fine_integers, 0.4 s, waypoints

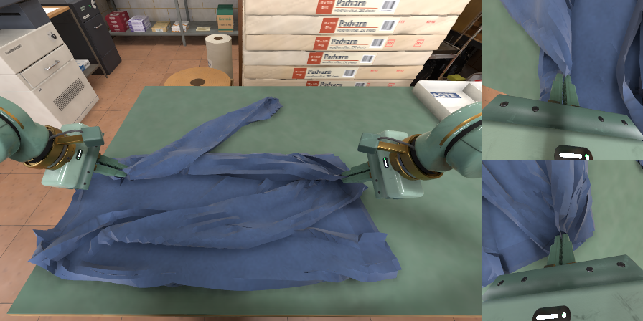R 460 -237 865, 37 24 -89, 92 0 39, 2. L 479 272 865, 36 -27 -89, -92 6 -39, 4. Base. Head 0 50. Camera 212 0 1217, 64 0 -77, 0 -100 0
45984,-23693,86507,20406,21426,6783,223,47901,27196,86481,-19699,22198,-6877,397,0,0,0,-10,8730

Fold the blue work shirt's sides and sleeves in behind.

45642,-23185,86218,20436,21441,6765,1823,47751,26498,86027,-19669,22222,-6871,224,5,-2,-1,-12,8730
